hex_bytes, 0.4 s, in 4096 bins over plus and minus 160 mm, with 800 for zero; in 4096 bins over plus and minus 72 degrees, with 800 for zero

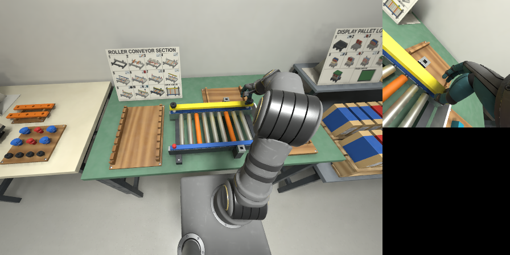R 273 501 521, 0 100 0, -6 0 100, 40, tips 12 13 104, 20 65 105, 5 65 105. Base. Camera 1466, 0 82 57, 100 0 0

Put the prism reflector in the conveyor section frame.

7F98018028008008008148008008008008008008008008007EA1FE801
